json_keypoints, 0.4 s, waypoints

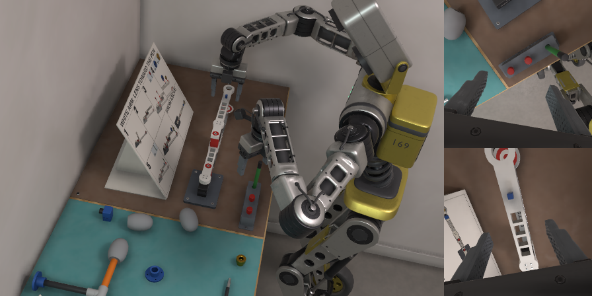R 495 -22 1006, 0 0 -100, -98 -21 0, 70. L 288 292 1056, 7 -4 -100, -54 -84 -1, 78. Base. Camera 26 1474 2219, 21 -70 -68, -92 -38 10
{"right": {"points": [494.5, -21.6, 1125.9, 538.8, -12.2, 1006.1, 451.1, -31.1, 1005.8]}, "left": {"points": [279.4, 296.6, 1175.9, 261.6, 250.8, 1056.0, 314.5, 333.2, 1056.7]}, "base": [0.0, 0.0, 0.000]}

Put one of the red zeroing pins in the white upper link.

{"right": {"points": [486.5, -20.2, 1133.2, 534.7, -6.9, 1014.4, 445.2, -34.6, 1012.0]}, "left": {"points": [276.4, 304.2, 1161.3, 256.1, 264.6, 1041.5, 307.1, 336.2, 1041.4]}, "base": [-0.2, 0.0, 0.000]}
